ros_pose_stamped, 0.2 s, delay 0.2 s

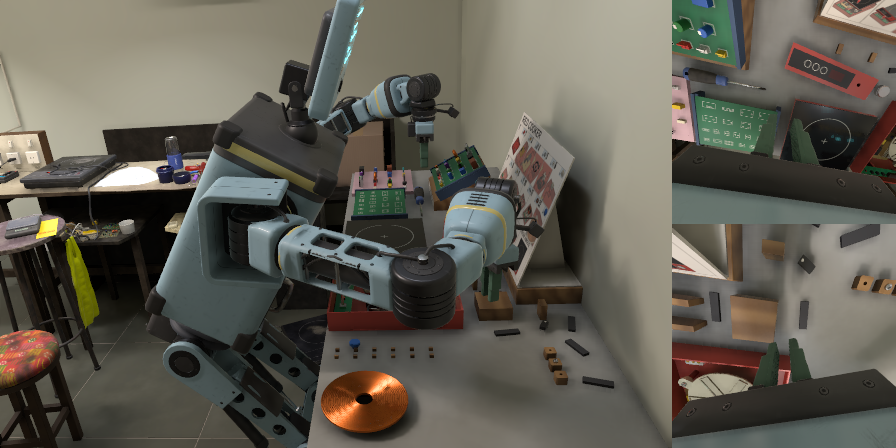R 509 -152 79, -1 0 -100, 36 -93 0, 16. L 409 383 195, 0 0 -100, -1 -100 0, 21. Base. Camera 323 -1150 673, -11 91 -39, 99 9 -7
right_pose: {position: {x: 0.5088, y: -0.1516, z: 0.0794}, orientation: {x: -0.983, y: -0.184, z: 0.004, w: 0.000}}
right_gripper: {position: 0.0156}
left_pose: {position: {x: 0.4091, y: 0.3833, z: 0.1953}, orientation: {x: 1.000, y: -0.004, z: -0.002, w: 0.002}}
left_gripper: {position: 0.0207}
base: {forward: 0.0000, left: 0.0000, turn_left: 0.000}

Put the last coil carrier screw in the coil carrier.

right_pose: {position: {x: 0.5512, y: -0.2125, z: 0.0795}, orientation: {x: -0.896, y: -0.443, z: 0.003, w: 0.001}}
left_pose: {position: {x: 0.4088, y: 0.3834, z: 0.1954}, orientation: {x: 1.000, y: -0.004, z: -0.002, w: 0.001}}
